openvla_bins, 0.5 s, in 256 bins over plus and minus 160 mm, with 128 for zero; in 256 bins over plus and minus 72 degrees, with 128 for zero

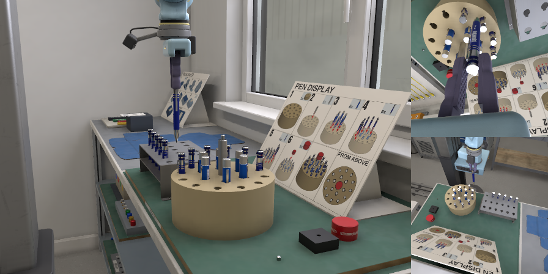R -65 -116 828, 0 98 20, -21 -20 96, 14. Camera 350, 0 -98 -20

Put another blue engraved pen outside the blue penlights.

136 132 107 128 178 138 32
